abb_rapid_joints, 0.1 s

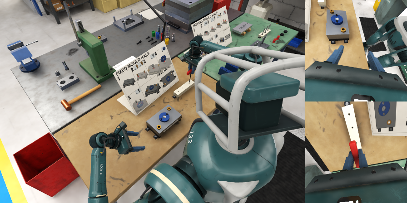R joints 75 63 -75 75 -97 89 -78, 502 -459 140, 1 0 -100, 100 -1 1, 15. L joints 27 41 -30 111 -82 88 -62, 357 104 140, -25 -73 -64, -94 33 0, 73. Torso joints 465. Base. Camera -10 322 948, 48 -41 -77, -68 -73 -3
T_ROB_R: MoveAbsJ [74.8,63.2,-75.3,75.3,-97.1,88.9,-78.2], vmax, fine, tool0;
T_ROB_R: g_MoveTo 15.4;
T_ROB_L: MoveAbsJ [27.3,40.8,-30.4,110.9,-82.4,88.3,-62.4], vmax, fine, tool0;
T_ROB_L: g_MoveTo 73.4;
Set_torso [464.8];
Set_base [0.0,0.0,0.0];

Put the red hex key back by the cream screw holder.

T_ROB_R: MoveAbsJ [74.2,63.0,-75.3,75.2,-97.0,88.1,-78.1], vmax, fine, tool0;
T_ROB_R: g_MoveTo 8.1;
Set_base [0.0,-0.1,0.0];
